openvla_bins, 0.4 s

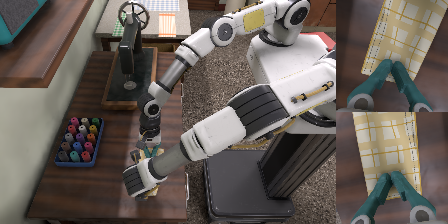R -61 150 822, -1 89 46, -100 -1 -1, 0. L -76 240 741, -2 38 92, 100 1 1, 0. Camera 727, 2 -67 -74

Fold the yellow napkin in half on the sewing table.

129 129 129 128 128 128 0 130 128 128 128 128 128 0
